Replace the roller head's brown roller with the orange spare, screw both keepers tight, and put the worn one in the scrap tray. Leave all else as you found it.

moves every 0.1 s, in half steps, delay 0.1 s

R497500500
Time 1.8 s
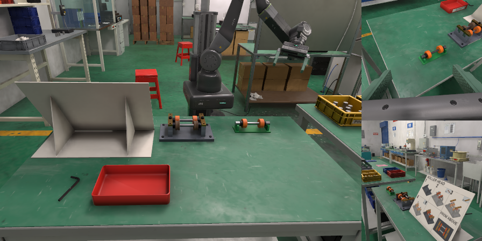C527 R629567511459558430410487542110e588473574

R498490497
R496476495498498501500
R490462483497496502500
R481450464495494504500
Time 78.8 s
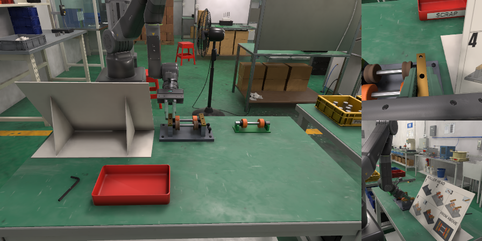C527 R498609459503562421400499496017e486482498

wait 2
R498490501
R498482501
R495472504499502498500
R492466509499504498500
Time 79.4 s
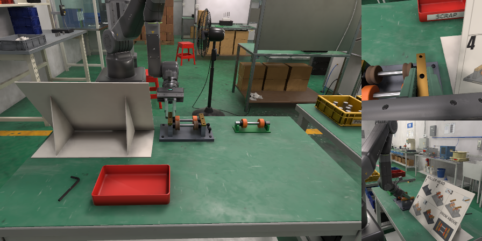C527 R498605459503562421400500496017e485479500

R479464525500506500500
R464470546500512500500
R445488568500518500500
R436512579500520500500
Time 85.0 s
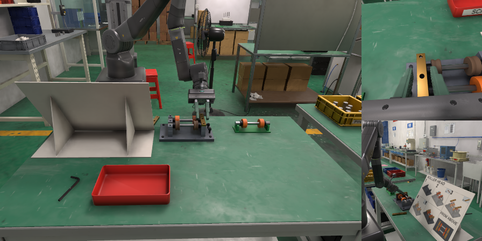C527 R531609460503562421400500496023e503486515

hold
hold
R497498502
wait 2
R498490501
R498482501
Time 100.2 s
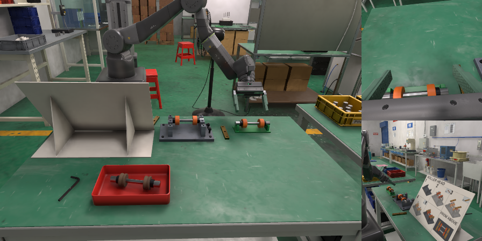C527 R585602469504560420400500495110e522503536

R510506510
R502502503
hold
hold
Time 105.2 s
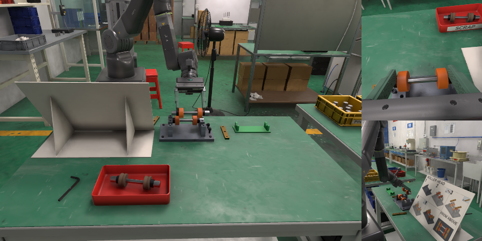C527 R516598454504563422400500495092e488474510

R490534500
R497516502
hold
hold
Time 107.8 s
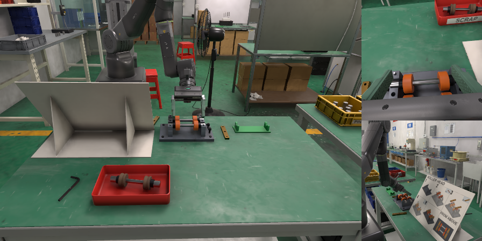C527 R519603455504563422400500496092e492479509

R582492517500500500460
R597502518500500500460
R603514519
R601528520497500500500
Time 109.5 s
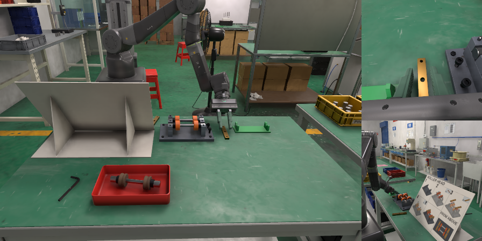C527 R556621462504562421400500496030e517503522

R498516504
R498512501
R498508501
hold
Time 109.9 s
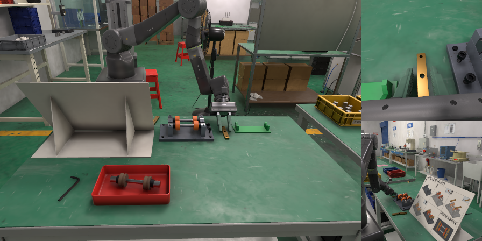C527 R556624462503562421400500496030e518506521

hold
R498496501500500500470
hold
R498498501
hold
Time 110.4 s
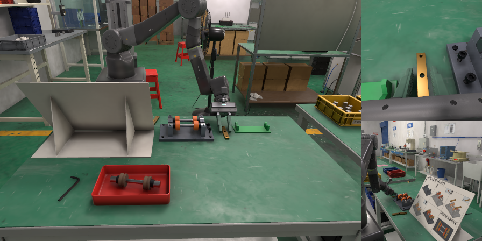C527 R556624462503562421400500496030e518505521

hold
hold
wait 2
R498484501
R496466501
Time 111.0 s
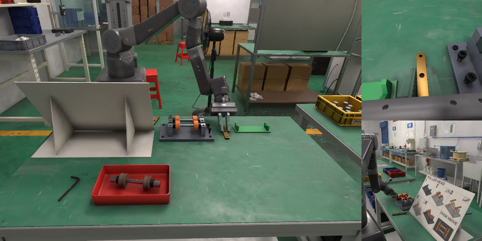C527 R556624462503562421400500496017e518505521

R490444500
R480430500
R460426500
R440432499
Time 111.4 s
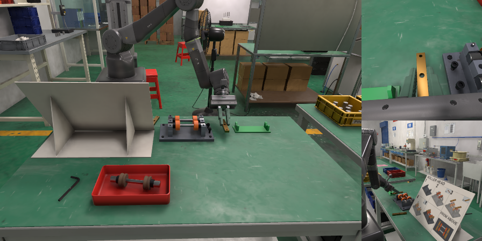C527 R553612462504562422400500495017e511492523

R422448495
R415468496
R425488496
R444504499
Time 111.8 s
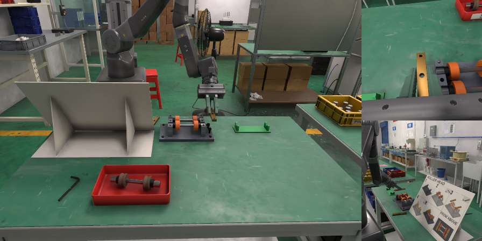C527 R539603461504562421400500495017e503483520

R468514501
R486516501
R496510501
hold
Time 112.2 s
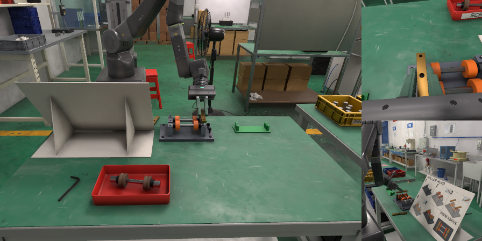C527 R531605461503562422400500496017e501483516

hold
hold
R498502501
R498506501
R498508501
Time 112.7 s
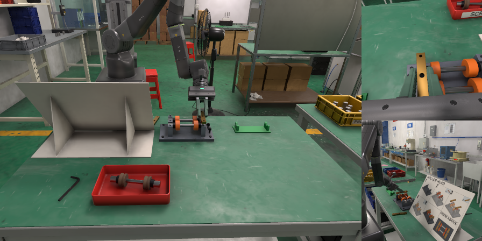C527 R531606461503562422400500496017e502484516

R498508501
R498508501
R500508500
R498502501
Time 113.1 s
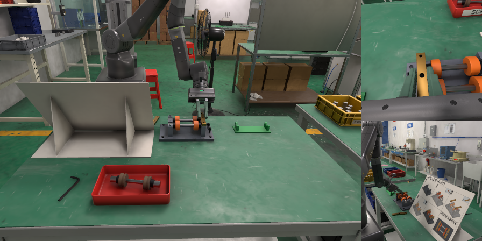C527 R531608461503562422400500496017e503486515

hold
hold
R498498501500500500515
R498498501500500500513
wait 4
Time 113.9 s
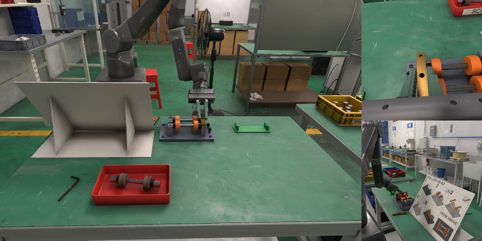C527 R531609461503562421400500496017e503486515

hold
hold
R497492500
R497480500
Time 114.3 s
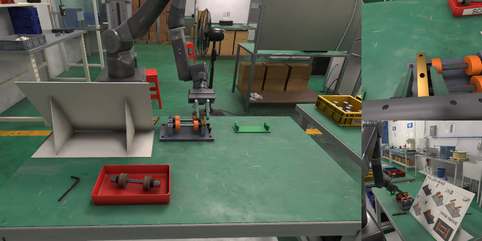C527 R531608461503562421400500496030e503485516

R490470503500502500500
R479470508
R459474512499506498500
R431480518499510498500
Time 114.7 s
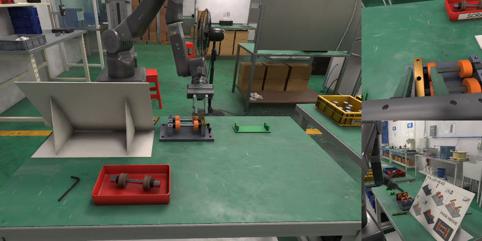C527 R527602462502562421400500498030e499480517

R411488528500512500500
R396496537500512500500
R392502542500514500500
R392510545500514500500
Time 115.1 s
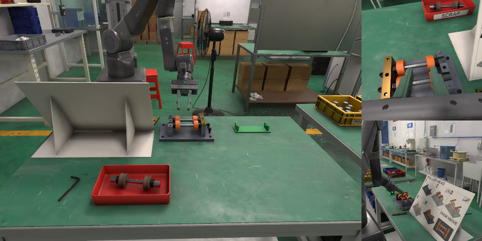C527 R505601469495562422400501507030e494475517

R394520548498514501500
R399532552500516503500
R414544548501514502500
R434554539500510500500
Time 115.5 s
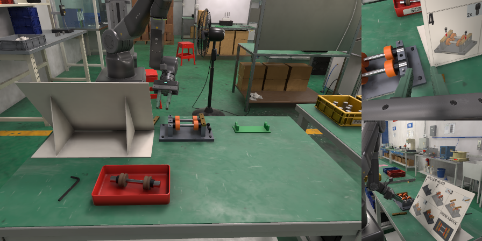C527 R484608480486562422402500517030e498482512

R455554526500508500500
R476544515500506500500
R490526507
R497510502
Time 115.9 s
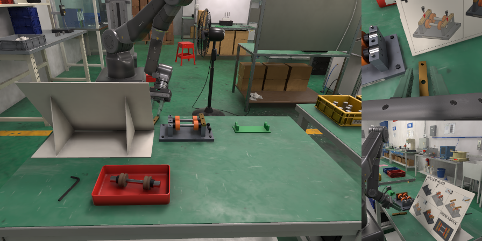C527 R478617483483561423402500521030e504495507

hold
hold
R498510501
R498520501500502500500
R498522501
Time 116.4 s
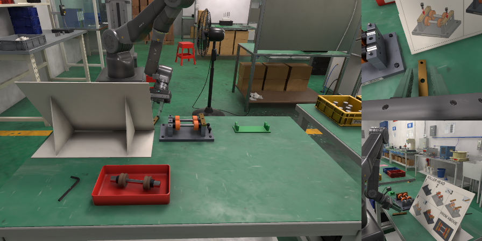C527 R478619483483561423402500522030e506498506

R498520501
R498518501
R498514501
hold
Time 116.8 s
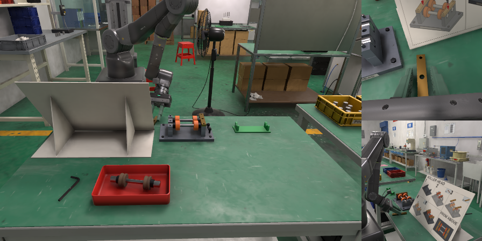C527 R478624483483561423403500522030e508503505

hold
R498498501500500500470
hold
hold
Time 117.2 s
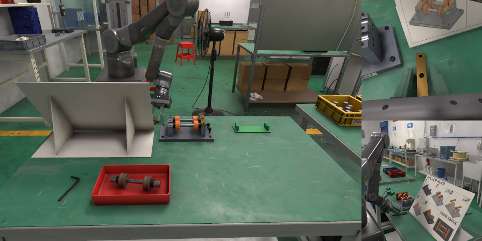C527 R478624484482561423403500522029e508503505

hold
hold
hold
R500484500
R500464500500498500500
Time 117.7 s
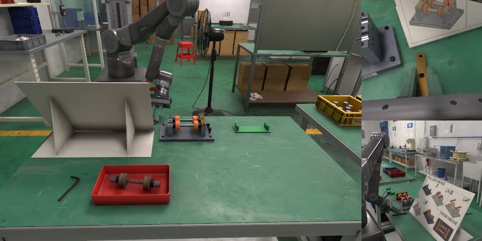C527 R478623483482561423402500522017e508501506

R504442492500494500500
R513426481500490500500
R529424461500486500500
R545432442499482498500
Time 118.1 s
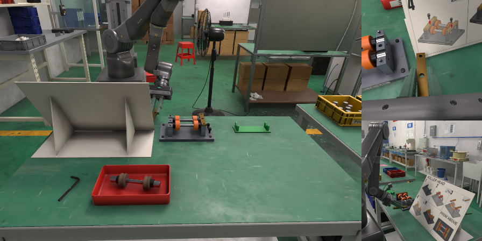C527 R482609479488562422401500515017e496484508

R557452426499480498500
R562470422500478500500
R553490431500480500500
R539506449499484498500
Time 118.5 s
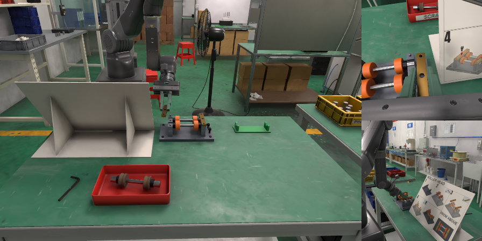C527 R495602463500562421400500500017e484475504

R521516472
R508518491500496500500
R500510500
hold
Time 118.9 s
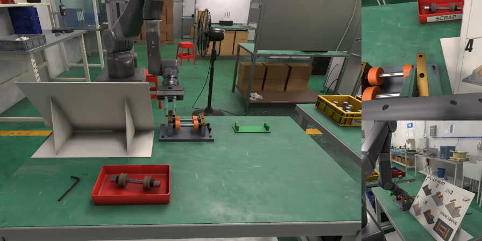C527 R498605459503562421400500496017e484478501

R497500502
hold
hold
hold
R500502503
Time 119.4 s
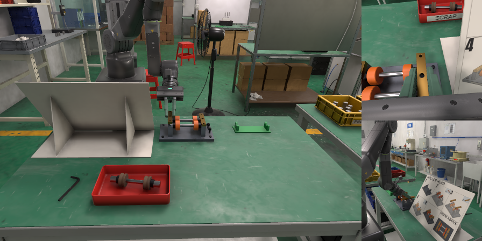C527 R498606459503562421400500496017e484479500

R500506503
R498508501
R498506501
R498506501
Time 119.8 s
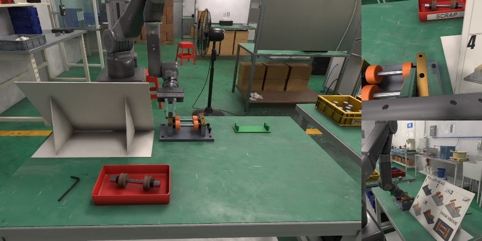C527 R498607459503562421400500496017e486481499

R498508501
R498504501
hold
hold
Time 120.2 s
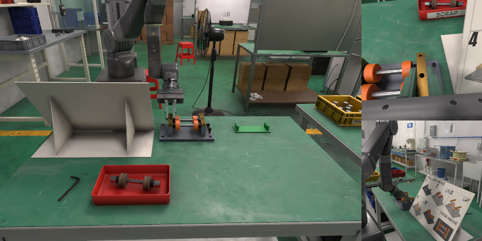C527 R498609459503562421400500496017e486482498

R498498501500500500515
R498498501500500500513
hold
hold
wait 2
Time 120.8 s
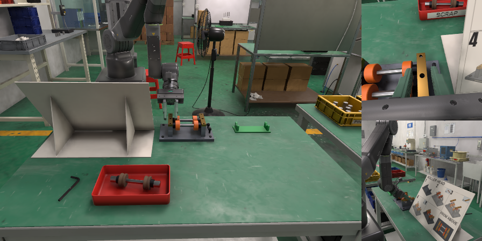C527 R498609459503562421400500496030e486482499

R498492501500500500492
R498478501
R501466502497506500500
R511458502494516499500
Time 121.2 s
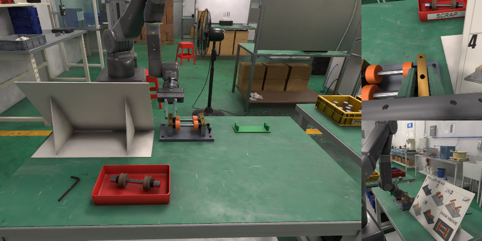C527 R498606459503562421400500496022e485479502

R524458502493528498500
R535464504496536495500
R545474507501544492500
R549482509507550485500
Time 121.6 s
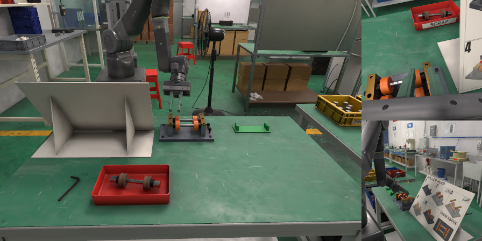C527 R504598459487559421402503519022e493475516

R551490512513552478500
R554496512520556470500
R555500514527558463500
R557504517534558458500
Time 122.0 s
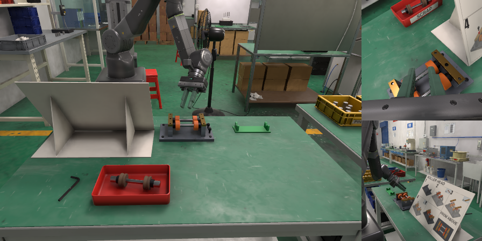C527 R516596462470573439419515557022e497475524

R559508519538556454500
R561512519542554452500
R559512516543548454500
R552512516541540458500
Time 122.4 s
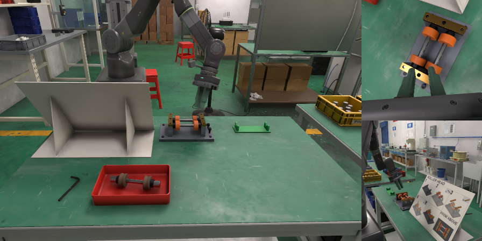C527 R530598465481595475456514588022e495475521

R539514513532532466500
R524514509523522478500
R511510504514512489500
R501504502506506495500
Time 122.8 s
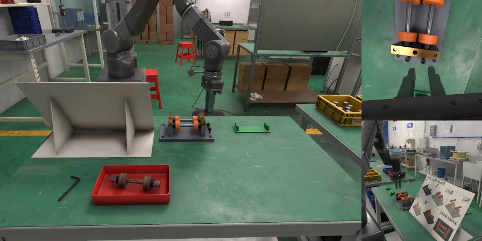C527 R538602467499600498477501597022e494477516

hold
hold
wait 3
R498500504
hold
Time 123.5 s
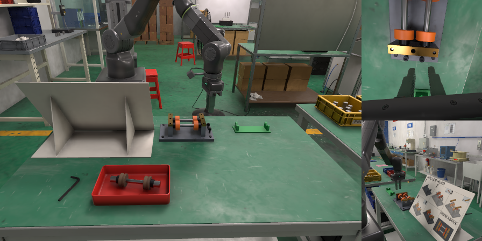C527 R538602467500600500478500598022e494477515

hold
hold
R497512502
R496528501
R497546500
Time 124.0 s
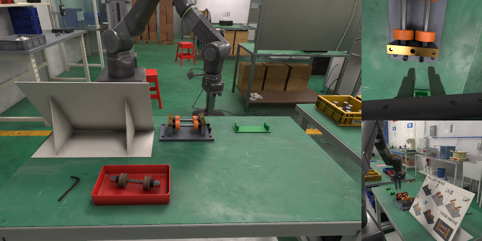C527 R538604468500600500478500598022e496478515

R497554500
R498548501
R498536501
R498524501
